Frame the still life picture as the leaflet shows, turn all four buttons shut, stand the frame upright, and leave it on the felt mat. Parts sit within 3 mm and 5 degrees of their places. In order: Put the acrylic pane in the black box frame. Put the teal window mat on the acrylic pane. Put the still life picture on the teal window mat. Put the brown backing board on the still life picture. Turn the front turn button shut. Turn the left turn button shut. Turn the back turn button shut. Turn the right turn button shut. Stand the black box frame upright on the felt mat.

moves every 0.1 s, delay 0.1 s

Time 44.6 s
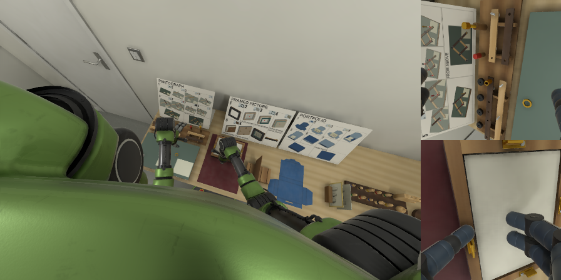C566 R520742327511593535529463588033t500474645i512524647m488524646e547656246 L450705346518585550472553420126t500575645i512426647m488426647e448655246

hold
hold
hold
R504497497500495499500i500499500
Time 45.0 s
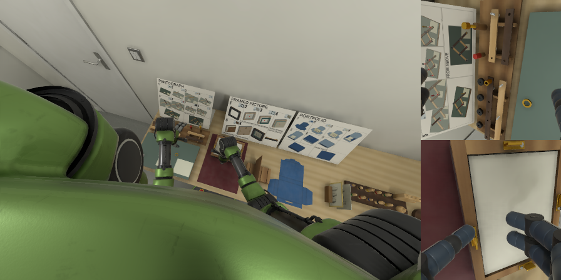C566 R519739326511593534530464589033t500474645i512524647m488524646e547657245 L450705346518585550472553420126t500575645i512426647m488426647e448655246

R508495494499488498500
R513492491498482497500t500503499i500497499m500498499
R517490489498479497500t500503500i500498500m500498500
R521488487498478496500t500504499i500497499m500497499
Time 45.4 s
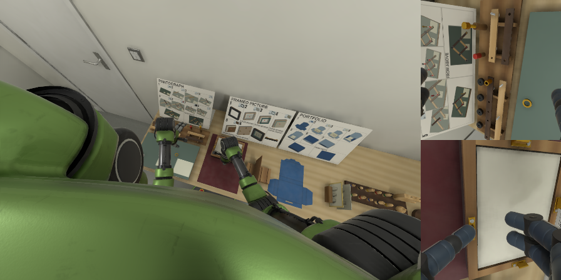C566 R522737324508594534515465592030t500476645i512523646m488523646e548657243 L450705346518585550472553420126t500575645i512426647m488426647e448655246

R523486486498477496500t500502501i500499501m500498501
R526485484497477496500t500502500i500498500m500498500
R528483484497477496500t500506498i500495499m500495499
R529482482497477496500t500501500i500498500m500499500
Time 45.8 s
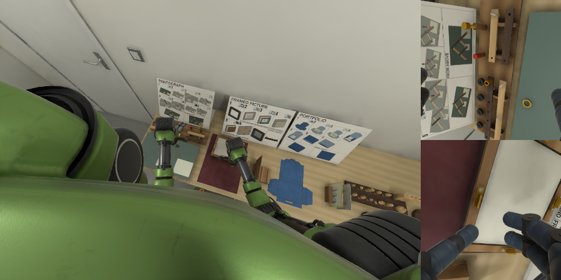C566 R530732319502594533488468594025t500478645i512521647m488521646e550657237 L450705346518585550472553420126t500575645i512426647m488426647e448655246

R530481482497478496500t500504499i500497499m500497499
R531481481497478496500t500499501i500500501m500501501
R531481481497478496500t500503499i500497499m500498499
R532480481497477496500t500499500i500500501m500501500
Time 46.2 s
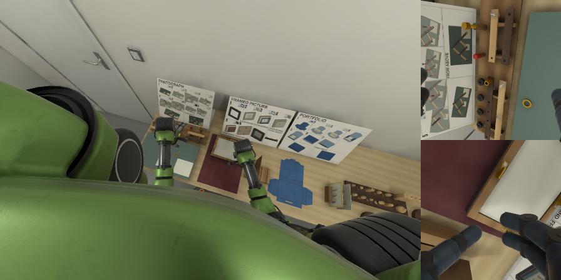C566 R541726313498596530461472588020t500481645i512518646m488519646e553658229 L450705346518585550472553420126t500575645i512426647m488426647e448655246

R532480481496477495500t500503499i500497499m500497499
R531481481495477495500t500499501i500500501m500501501
R530482481494478495500t500504499i500496499m500497500
R529484482493478495500t500498501i500501500m500502501
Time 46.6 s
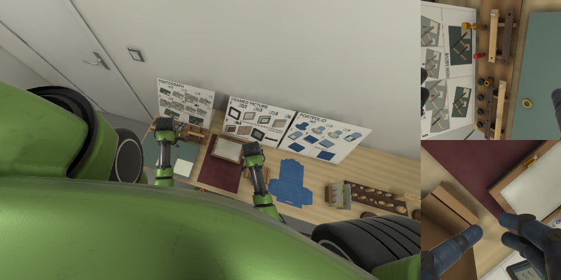C566 R552719307495597524437478575018t500482644i512517646m488518646e553657222 L450705346518585550472553420126t500575645i512426647m488426647e448655246

R528485482493479495500t500504499i500496499m500496499
R526488483492479495500t500499502i500501501m500499501
R524491485492479495500t500502500i500498500m500498500
R522495486492478495500t500498501i500502501m500500501
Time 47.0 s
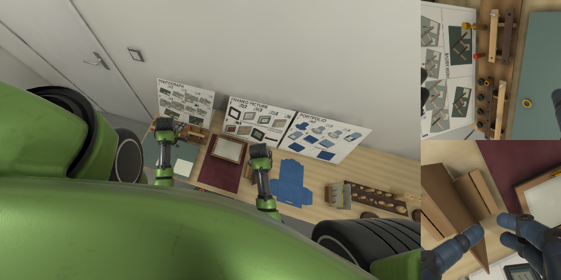C566 R562714301495599513419488557015t500484645i512515646m488516646e553657218 L450705346518585550472553420126t500575645i512426647m488426647e448655246

R520497487492479495500
R517499489492480495500
R513499492494483495500
R508500495496489497500
